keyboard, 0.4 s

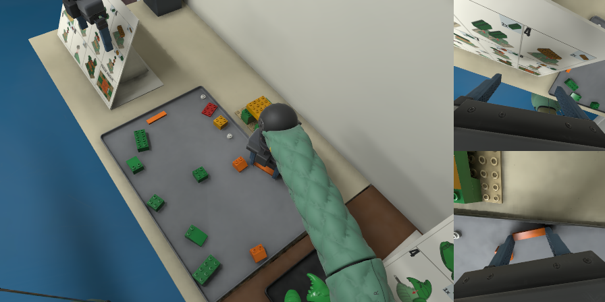R 146 795 452, 0 100 0, 82 0 -57, 63. L -323 597 735, 0 100 0, 70 0 -71, 110. Camera 1594, 4 84 53, 100 -5 0

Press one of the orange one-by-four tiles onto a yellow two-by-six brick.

R> a4 r41 w22 e4 x10
